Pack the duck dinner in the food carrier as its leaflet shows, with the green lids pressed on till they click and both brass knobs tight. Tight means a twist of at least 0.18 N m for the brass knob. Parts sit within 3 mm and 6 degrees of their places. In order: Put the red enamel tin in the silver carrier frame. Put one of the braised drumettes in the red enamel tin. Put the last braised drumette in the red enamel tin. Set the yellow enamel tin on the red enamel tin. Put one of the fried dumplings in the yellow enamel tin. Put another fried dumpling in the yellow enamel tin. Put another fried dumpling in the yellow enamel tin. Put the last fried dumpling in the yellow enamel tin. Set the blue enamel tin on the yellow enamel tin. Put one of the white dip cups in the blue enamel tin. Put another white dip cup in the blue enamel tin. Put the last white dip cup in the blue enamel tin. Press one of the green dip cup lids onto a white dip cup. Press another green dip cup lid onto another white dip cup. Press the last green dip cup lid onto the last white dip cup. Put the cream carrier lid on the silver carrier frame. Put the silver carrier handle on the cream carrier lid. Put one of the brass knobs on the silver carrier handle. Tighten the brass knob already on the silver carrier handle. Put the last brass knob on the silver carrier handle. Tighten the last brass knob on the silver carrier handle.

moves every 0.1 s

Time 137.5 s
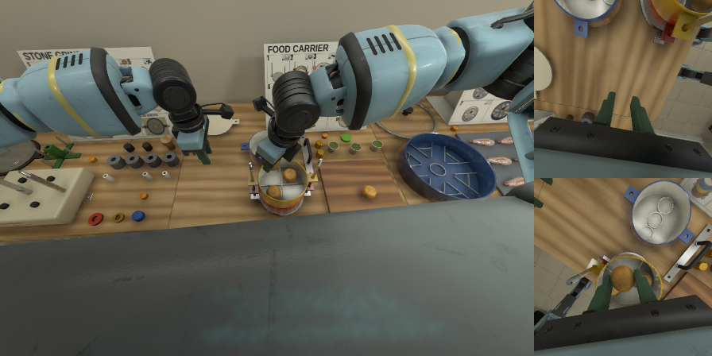C560 R506603320485598513563500577038e588526311 L460604327500600501506501400027e394540287 E494560

R501512499
hold
R501500500
hold
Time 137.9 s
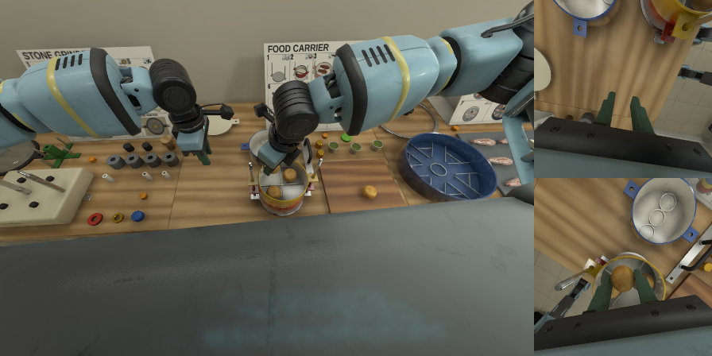C560 R506605320485598513563500577038e588528312 L460604327500600500506500400027e394540287 E494560

hold
hold
R500501500
R500503501
R500505501
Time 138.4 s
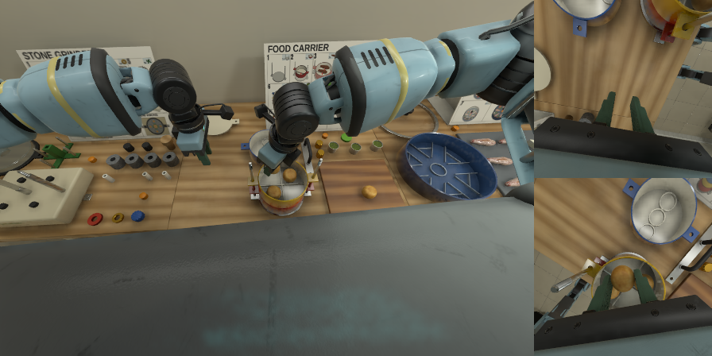C560 R507606320485598513563500577038e588528312 L460604327500600500506500400027e394540287 E494560

R500506501
R500506500
R500505500
R500505500
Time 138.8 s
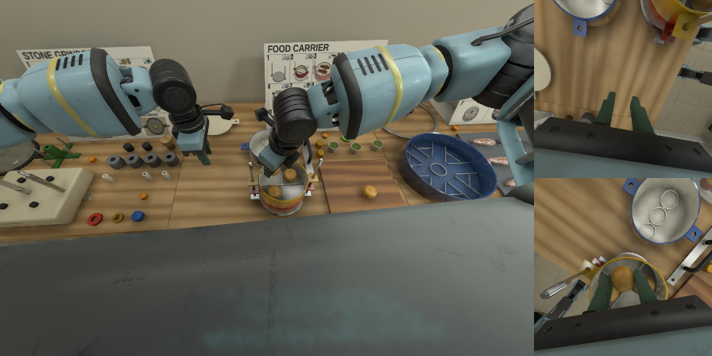C560 R507609320485598513563500577038e588530312 L460604327500600500506500400027e394540287 E494560

R500505500
R499505500
R499506500
R500506500
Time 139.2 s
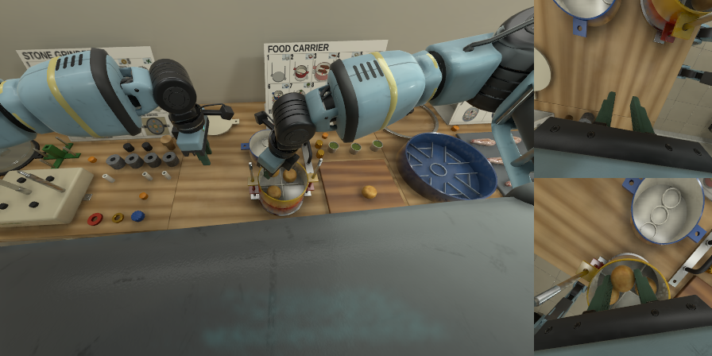C560 R506611320485598513563500577038e587531312 L460604327500600500506500400027e394540287 E494560

R501506500
R501505501
R500505501
R500506501
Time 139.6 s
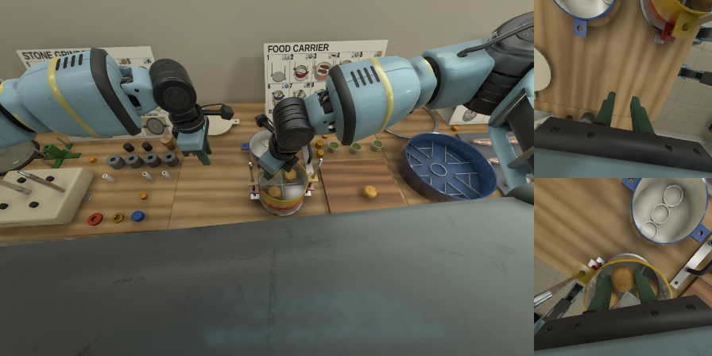C560 R506613320485598513563500577038e587533312 L460604327500600500506500400027e394540287 E494560

R500506500
R500505499
R500505499
R500506499
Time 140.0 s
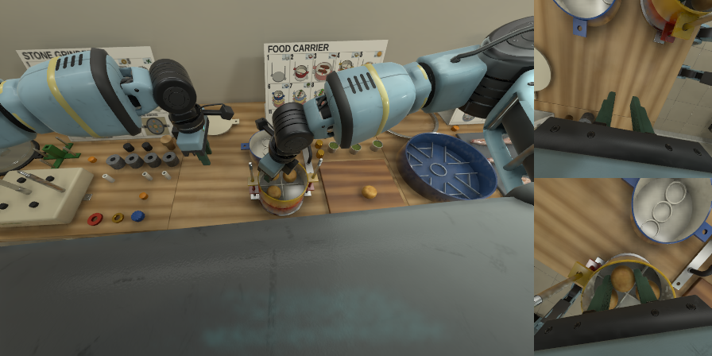C560 R507616320485598513563500577038e587534313 L460604327500600500506500400027e394540287 E494560

R500505500
R500504500
hold
hold
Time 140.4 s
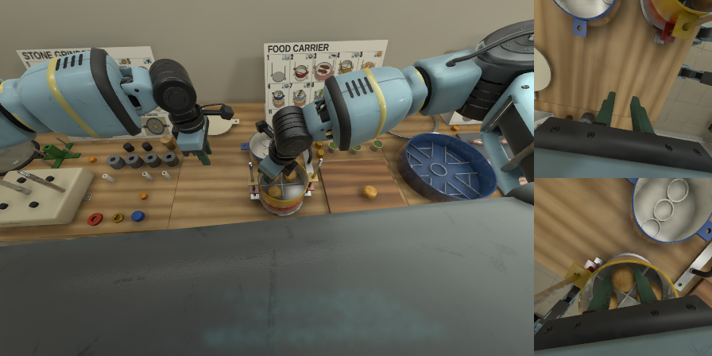C560 R507617320485598513563500577038e587535313 L460604327500600500506500400027e394540287 E494560

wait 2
R501500501
R501501501
R500502500
R500503499
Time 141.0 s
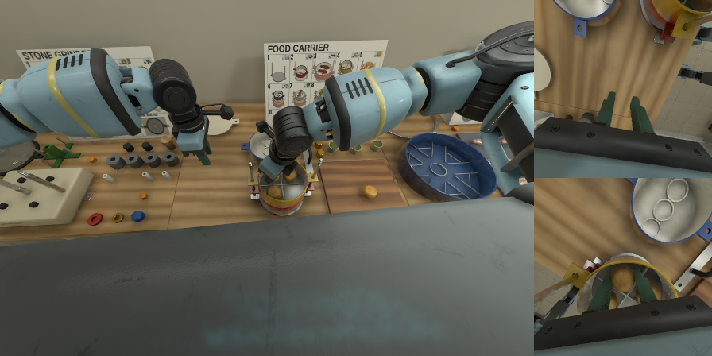C560 R507618320485598513563500577038e587536313 L460604327500600500506500400027e394540287 E494560

R500503500e498498500
R500502500
R500501500
hold
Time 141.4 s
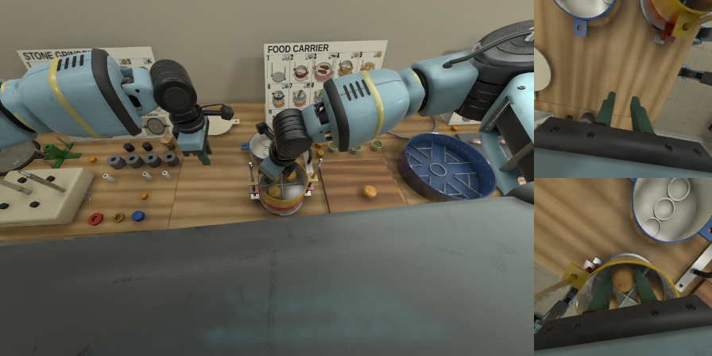C560 R507619320485598513563500577038e586536313 L460605327500600500506500400027e394541287 E494560

hold
R500500500500500500515
R500500500500500500510
hold
R500500500
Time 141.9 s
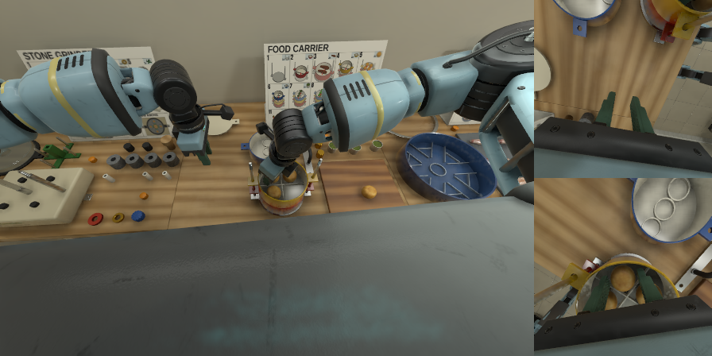C560 R507619320485598513563500577048e586536313 L460605327500600500506500400027e394541287 E494560

hold
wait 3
R500493500
R500485499
R500474500
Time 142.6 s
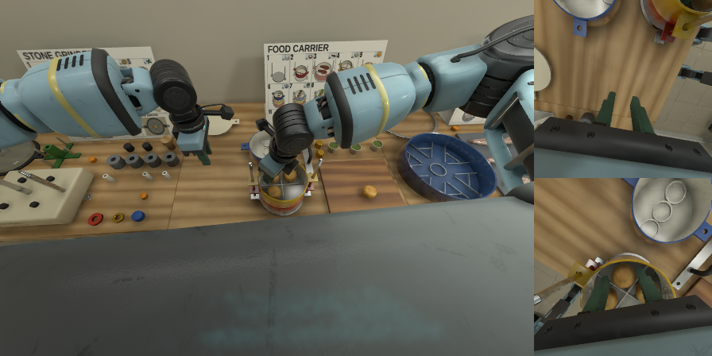C560 R507616320485598513563500577048e587534313 L460605327500600500506500400027e394541287 E494560

R500466500500500500505
R500461499
R501459499e505475494
R501457500e505474493
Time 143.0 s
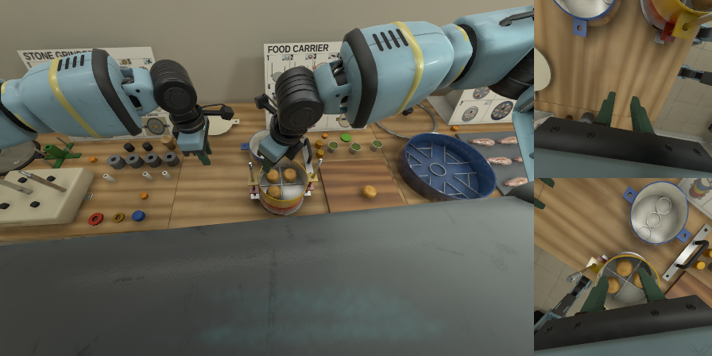C560 R507598320485598513563499577053e589526311 L460605327500600500506500400027e394541288 E494560

R502457500e506476493
R506462501499499499500e509481493
R513469503498500499505e513487492
R523477503498500498500e520489489
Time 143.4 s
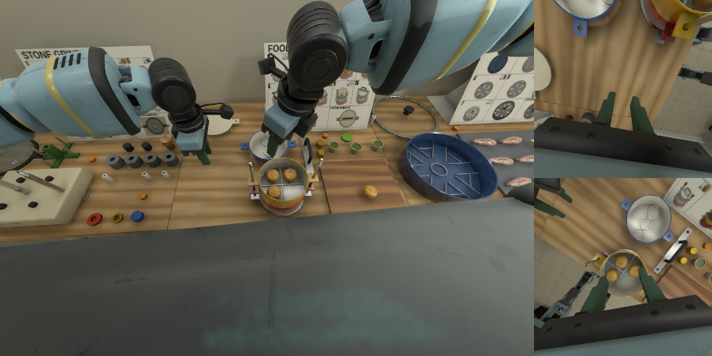C560 R510582320486598512563500578053e594516307 L460604326500600500506500400027e394540287 E494560

R534492500497500497500
R540499500497500496497
R543504501497500496500
R544500501497500496500
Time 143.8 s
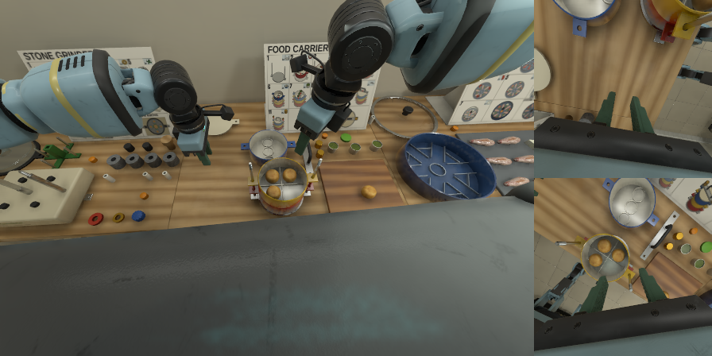C560 R528582321491599507563500578055e606517302 L460605327500600500506500400027e394541287 E494560

R544498501497500496500e531502481
R543499500497500496500e529501480
R543501499497500496500e527505480
R541507499497500495500e524508482
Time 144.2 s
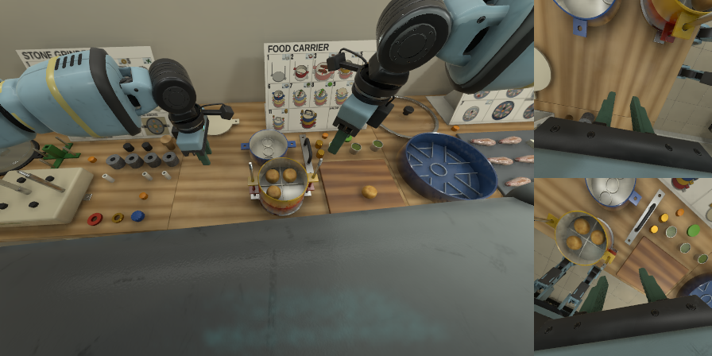C560 R547581321497600503563500578055e620518293 L460604327500600500506500400027e394540287 E494560

R539515498496500495500e520510485
R536521495495500495500
R536523493495500494500
R536522493496500494500
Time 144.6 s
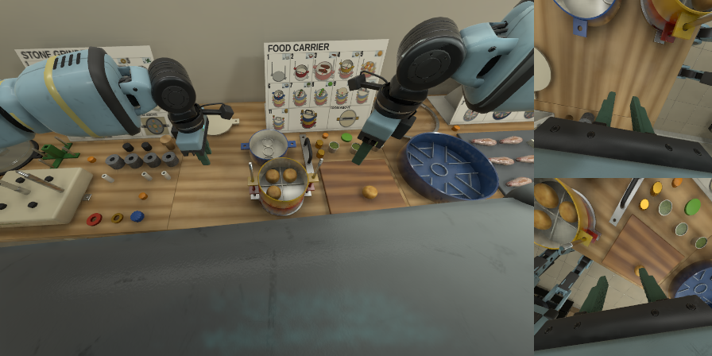C560 R563589318504600496563500578055e628523286 L460604326500600500506500400027e394540287 E494560

R538523494496500494500
R538524495496500494500e514510485
R537524495496500495500e512509485
R532526495497500496500
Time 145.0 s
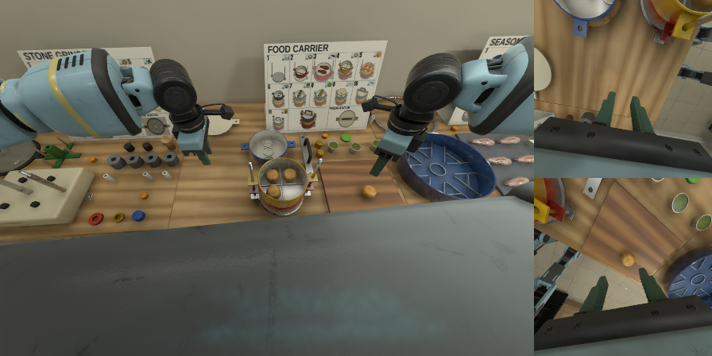C560 R579601317512599490563500578055e634530280 L460605327500600500506500400027e394541288 E494560

R526530495497500496500
R515534497498500497500
R505534500
R500529500
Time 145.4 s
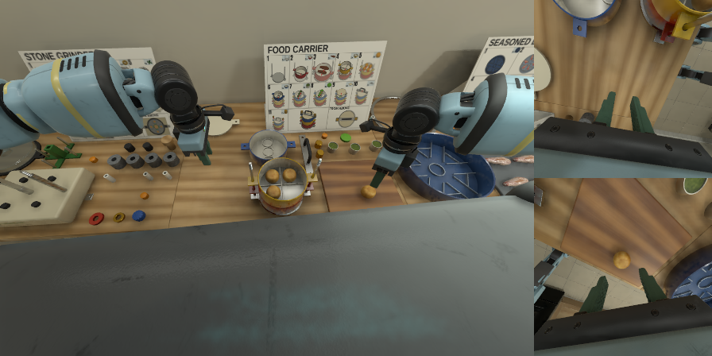C560 R585616316515598488563500578055e635535280 L460606327500600500506500400027e394541288 E494560

R499521500
R500511499
R500503500
hold
hold
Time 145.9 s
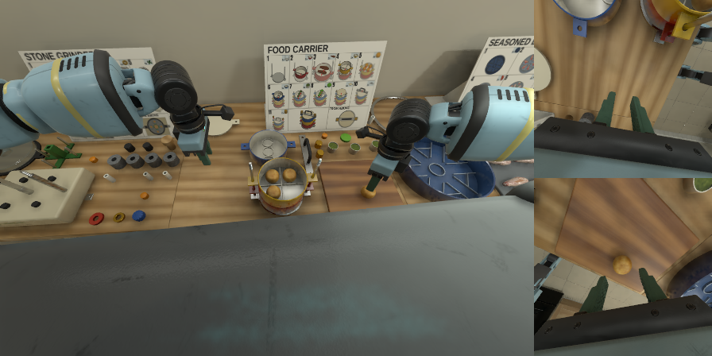C560 R585620316515598488563500578055e635537281 L460605327500600500506500400027e394541288 E494560

hold
R500504499
R501509498
R502516497e499502502
R503521498
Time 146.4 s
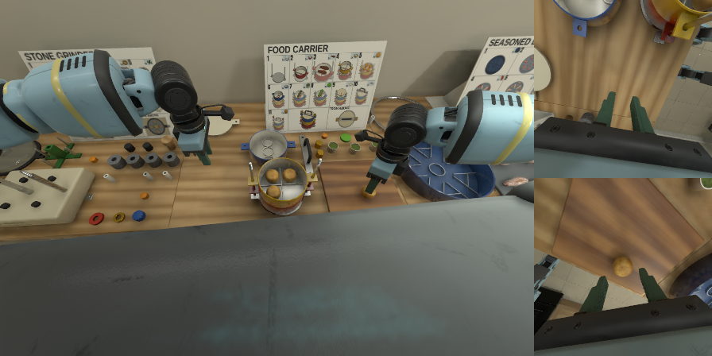C560 R585622315515598488563500578055e634538281 L460606327500600500506500400027e394541288 E494560

R504522498
R504522498
R503518499
R502512499
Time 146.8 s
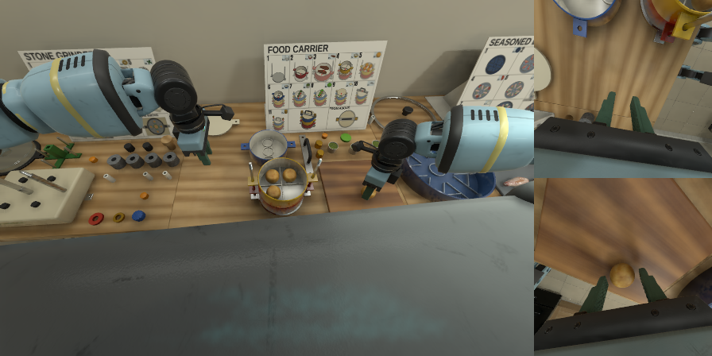C560 R587632314515598488563500578055e633541282 L460605327500600500506500400027e394541287 E494560

R501506499
R500502499
hold
hold
R500500500500500500497
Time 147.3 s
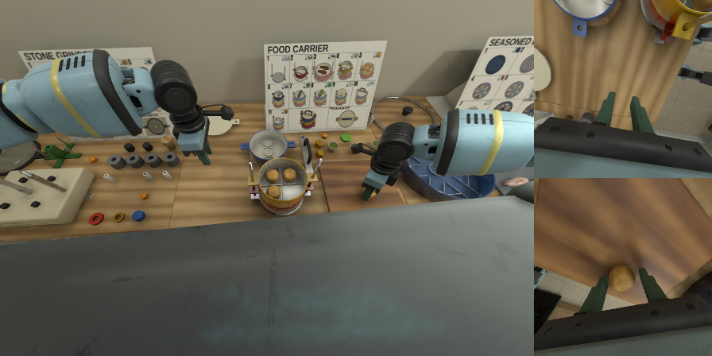C560 R587634314515598488563500578055e633542282 L460605327500600500506500400027e394541287 E494560

R500500500500500500508
R500500500500500500497
hold
R500500500500500500497
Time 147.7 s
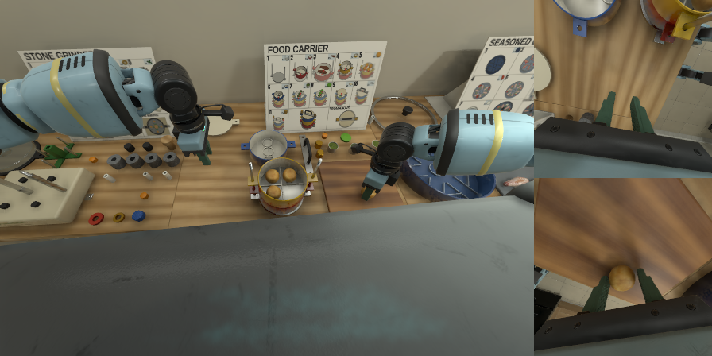C560 R587634314515598488563500578049e633542282 L460605327500600500506500400027e394541287 E494560

hold
R500500500500500500497
hold
R500500500500500500497
hold
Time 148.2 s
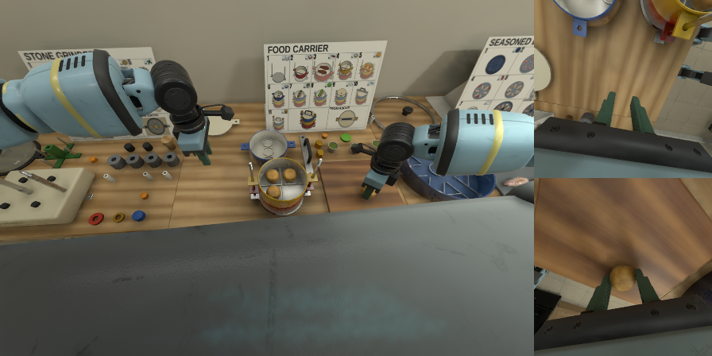C560 R587634314515598488563500578041e633542282 L460605327500600500506500400027e394541287 E494560

hold
hold
R500500500500500500497
R500500500500500500496
R500500500500500500508
hold
R500500500500500500509
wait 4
R499492500
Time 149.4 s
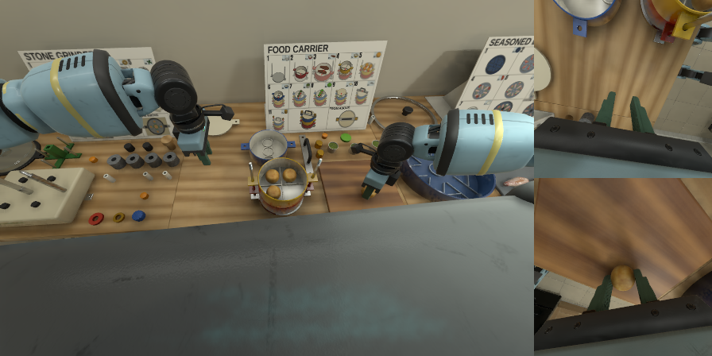C560 R587634314515598488563500578038e633542282 L460605327500600500506500400027e394541287 E494560

R499484500
R500473500
R501466499e506487491
R496461499e504485494
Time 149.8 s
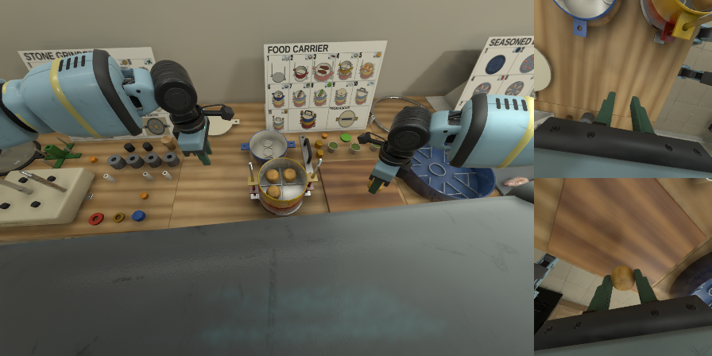C560 R587621314515598489563500578038e636538279 L460605327500600500506500400027e394541287 E494560

R490460499e501486498
R485460498e498487502
R482460497e496485504
R481462495e494485506
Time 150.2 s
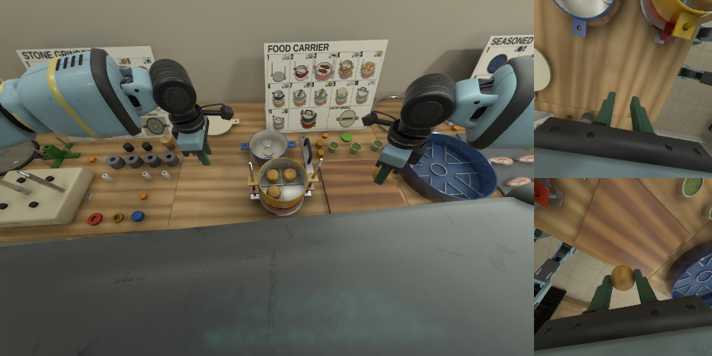C560 R581605312515598488563500578038e635531279 L460605327500600500506500400027e394541287 E494560

R481461496
R481462497
R480463498
R477466498
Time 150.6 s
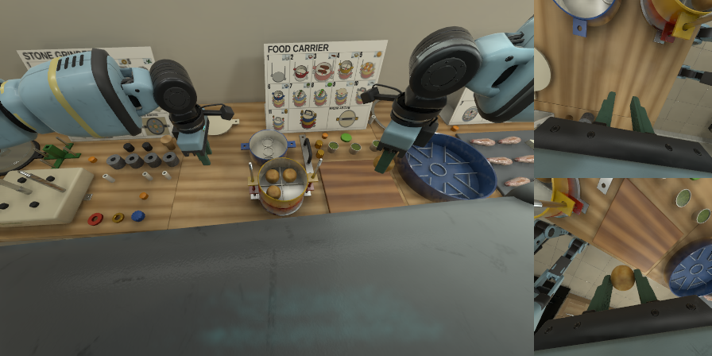C560 R571587311515598488563500578038e632525282 L460605327500600500506500400027e394541287 E494560

R473471498
R466482498e477482520
R461492498e471484524
R458497498e468487525
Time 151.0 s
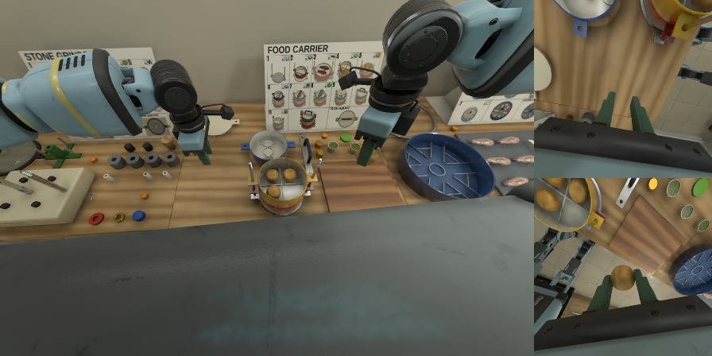C560 R556580311516598488563499578038e622518291 L460605327500600500506500400027e394541288 E494560

R457498499e466490525
R456497499e464491523
R457500498e463493522
R457503498e463495519
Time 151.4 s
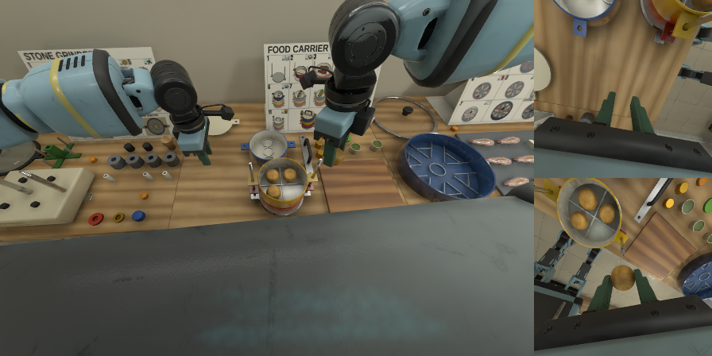C560 R537580310515598488563500578038e606514301 L460605327500600500506500400027e394541287 E494560

R459505496e463496517
R463509496
R470517496
R482527498
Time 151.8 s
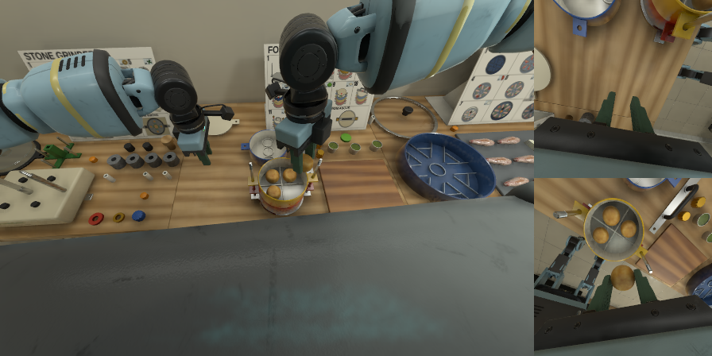C560 R523585308515598488563500578038e591514308 L460605327500600500506500400027e394541287 E494560

R494537499
R500540500
R501537500e496517505
R500529499
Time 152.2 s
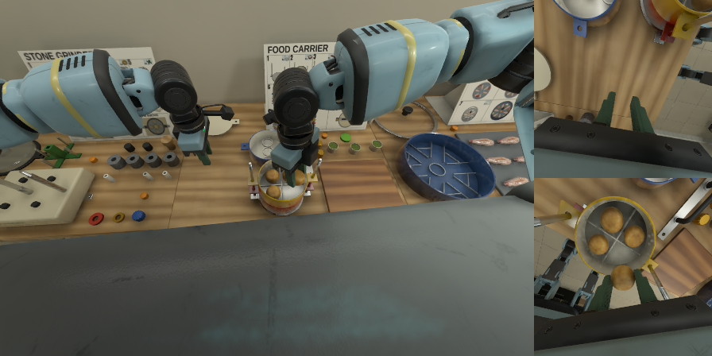C560 R522602308515598488563500578038e587523311 L460605327500600500506500400027e394541288 E494560

R499519499
R499510500
R500503501
hold
hold
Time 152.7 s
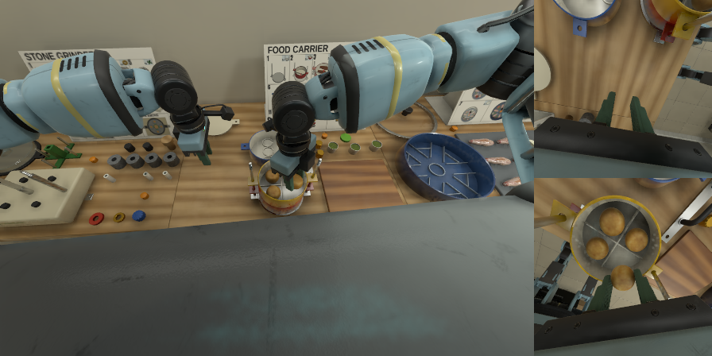C560 R522606308515598488563500578038e586526312 L460606327500600500506500400027e394541288 E494560

R500501499
R500503499
R500505499
R500506500
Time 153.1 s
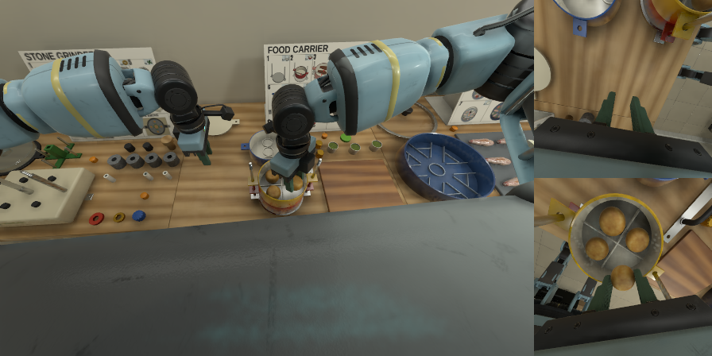C560 R522607308515598488563500578038e586527312 L460606327500600500506500400027e394541288 E494560

R499506500
R499505500
R500505500
R500506499
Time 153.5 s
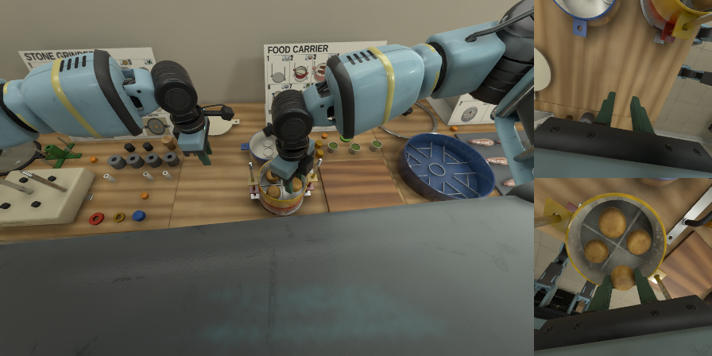C560 R522610308515598488563500578038e586528313 L460606327500600500506500400027e394541288 E494560

R500506499
R500506499
R500506500
R500506500
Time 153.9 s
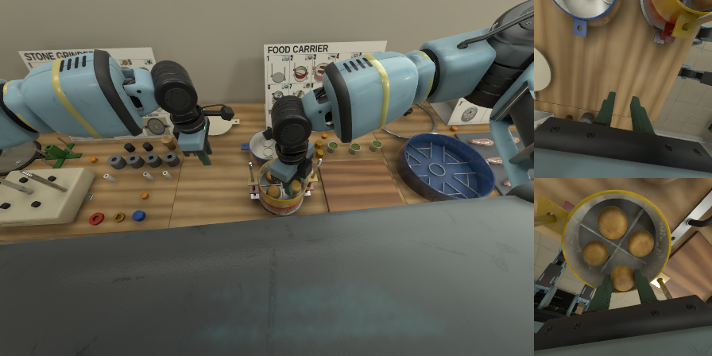C560 R522612307515598488563500578038e585530313 L460606327500600500506500400027e394541288 E494560

R500505500
R500505500
R499506500
R499506500
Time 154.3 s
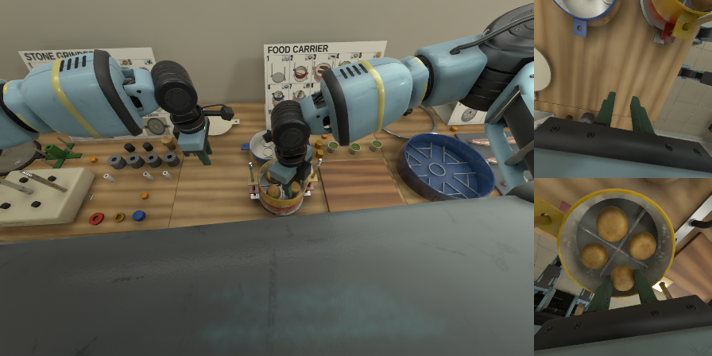C560 R521615307515598488563500578038e585531313 L460606327500600500506500400027e394541288 E494560

R500506500
R501506500
R501506499
R500505500
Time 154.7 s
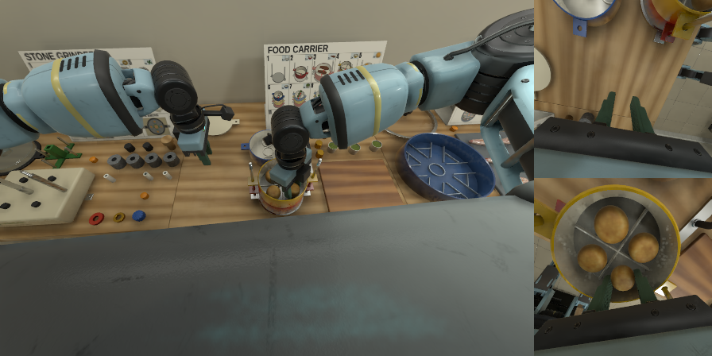C560 R522617307515598488563500578038e584533313 L460606327500600500506500400027e394541288 E494560

R500504500e498499501
R500503500
hold
hold
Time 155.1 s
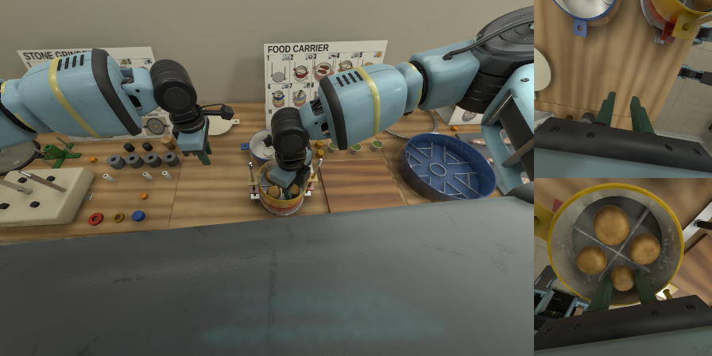C560 R522618307515598488563500578038e584532313 L460605327500600500506500400027e394541287 E494560

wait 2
R500501501
R500502501
R500502501
R499502501
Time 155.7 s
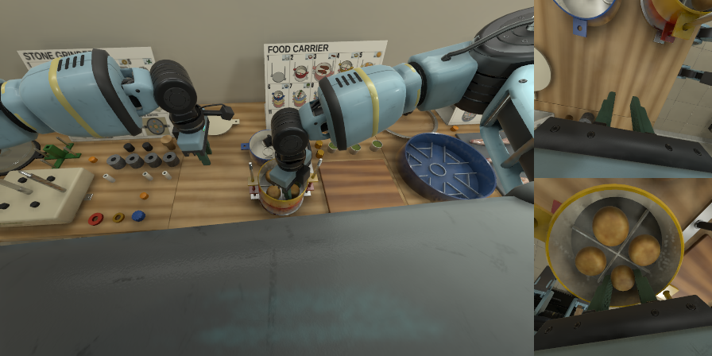C560 R522618307515598488563500578038e584533313 L460605327500600500506500400027e394541287 E494560

R499502500
R499502499
R500501500
R501501500
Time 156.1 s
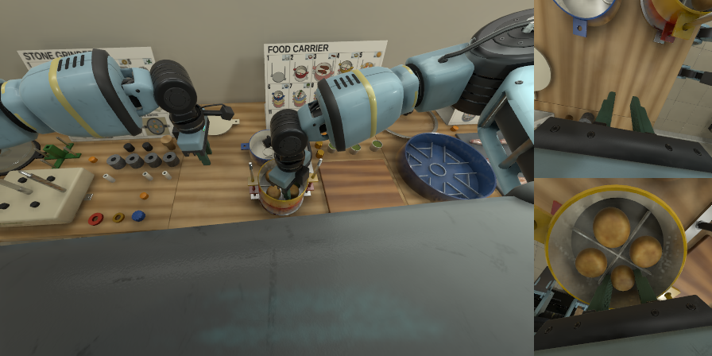C560 R521619307515598488563500578038e583533313 L460605327500600500506500400027e394541287 E494560

hold
hold
R500500500500501500515
R500500500500501500509
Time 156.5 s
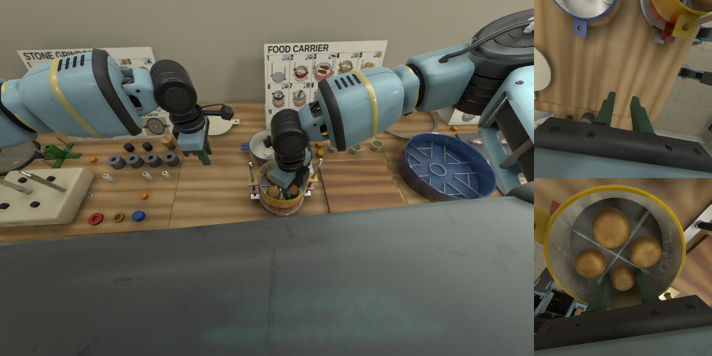C560 R522619307515598488563500577050e584533313 L460605327500600500506500400027e394541287 E494560

hold
hold
hold
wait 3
R499493500
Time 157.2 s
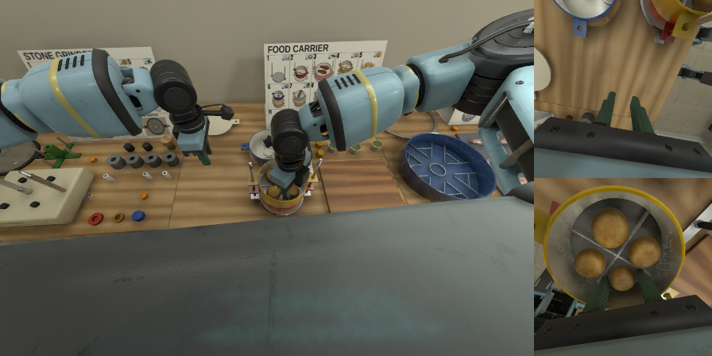C560 R522619307515598488563500577047e583533313 L460605327500600500506500400027e394541287 E494560

R499483500
R500472500
R501464500500499500503
R500458501e506475494
